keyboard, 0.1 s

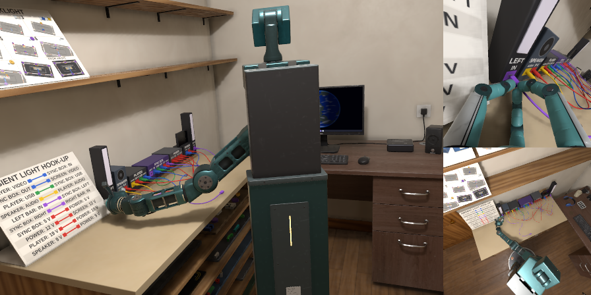R -493 554 1461, -33 18 93, 94 7 32, 3, tips 0 -13 153, 8 5 149, -7 4 148. Base. Camera 1426, -2 25 97, 100 9 0

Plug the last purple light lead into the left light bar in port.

> x3
